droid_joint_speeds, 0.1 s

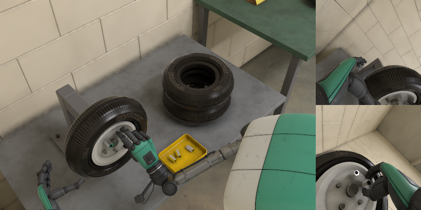R joints 49 29 -83 89 98 83 -72, 581 -74 304, 99 -16 -1, 3 11 99, 30, tips 15 25 124, 24 69 126, 6 69 126, -10 41 64, -22 40 56. L joints 29 13 -3 73 96 -43 10, 646 126 275, 19 -98 -1, -98 -19 1, 96, tips 15 21 118, 21 -115 119, 4 -115 120, -13 -116 117, -28 -113 96. Torso joints 269. Base. Camera 25 358 1208, 45 -50 -74, -77 -64 -4

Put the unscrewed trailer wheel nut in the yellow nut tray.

[-0.31, -0.71, 0.60, -0.37, 0.32, 0.65, 1.54, 0.69, 0.000, 0.000, 0.000, 0.000, 0.000, 0.000, 0.000, 0.000, 0.000, 0.004, 0.006, 0.011, 0.000, 0.000, 0.000, 0.00, 0.00, 0.00, 0.01, 0.00, 0.00, 0.01, 0.00, 0.000, 0.000, 0.000, 0.000, 0.000, 0.000, 0.000, 0.000, 0.000, 0.000, 0.000, 0.000, 0.000, 0.000, 0.000, -0.001, 0.000, 0.000, 0.00]
